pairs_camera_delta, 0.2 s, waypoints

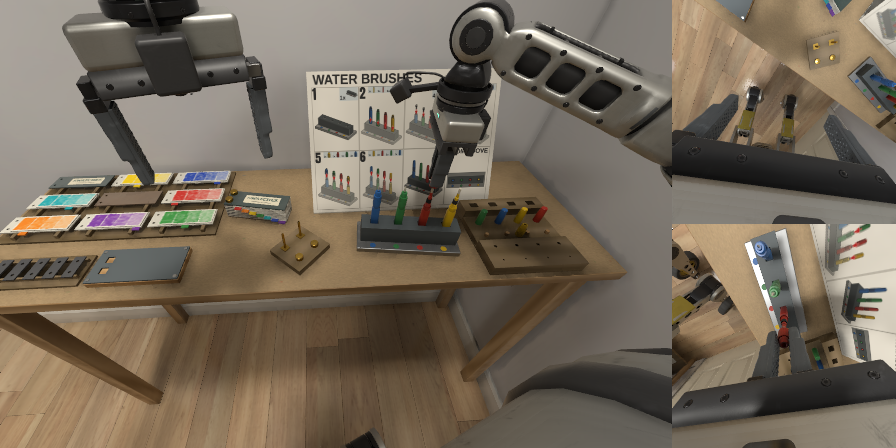R 174 -83 479, 0 71 71, 11 -70 70, 14. L -135 -71 291, 0 71 71, 91 -29 29, 110. Camera 448, 0 -71 -71

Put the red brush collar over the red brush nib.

R: position x=+0 y=+4 z=+4 rotation rx=+0.0 ry=+0.0 rz=+0.1 grip=-14 | L: position x=+0 y=+0 z=+0
